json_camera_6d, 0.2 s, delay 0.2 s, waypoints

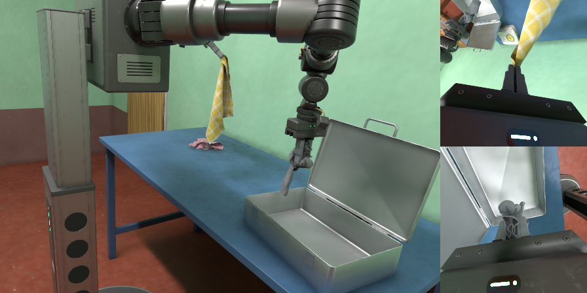R 237 38 972, -8 95 30, -90 6 -42, 13. L 2 -361 1309, 66 75 -5, 12 -4 99, 2. Base. Camera 541, 8 -95 -29
{"right": {"position": [0.237, 0.038, 0.972], "rotation": [0.421, 0.302, -0.856, -0.904, 0.055, -0.425], "gripper": 0.013}, "left": {"position": [0.002, -0.361, 1.309], "rotation": [-0.738, 0.664, 0.121, 0.123, -0.044, 0.991], "gripper": 0.002}, "base": [0.000, 0.000, 0.000]}

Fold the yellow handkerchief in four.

{"right": {"position": [0.261, 0.075, 0.944], "rotation": [0.396, 0.297, -0.869, -0.915, 0.052, -0.399], "gripper": 0.011}, "left": {"position": [0.002, -0.361, 1.310], "rotation": [-0.738, 0.664, 0.121, 0.122, -0.045, 0.991], "gripper": 0.005}, "base": [0.000, 0.000, 0.000]}
